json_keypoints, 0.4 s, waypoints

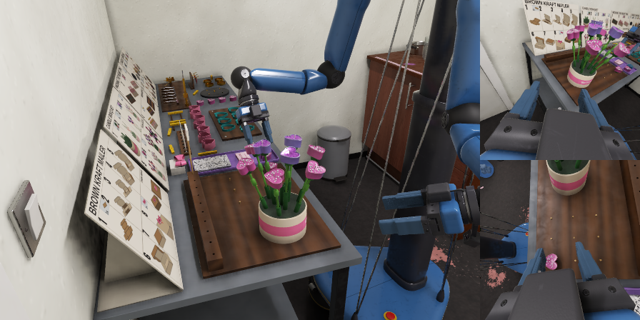R 477 -143 144, 0 58 -81, 100 0 -1, 57. L 438 391 205, 66 -66 -36, -71 -71 0, 73. Base. Camera 899 829 660, -30 -83 -48, -93 37 -6
{"right": {"points": [477.3, -212.8, 242.1, 438.5, -143.0, 144.6, 515.3, -143.3, 144.1]}, "left": {"points": [358.8, 470.0, 247.8, 405.5, 358.2, 204.5, 471.0, 423.9, 204.9]}, "base": [0.0, 0.0, 0.000]}

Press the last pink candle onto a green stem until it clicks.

{"right": {"points": [425.3, -238.9, 195.2, 394.2, -173.5, 92.1, 470.3, -183.0, 91.7]}, "left": {"points": [358.8, 470.1, 247.7, 405.5, 358.3, 204.5, 470.9, 424.0, 204.9]}}
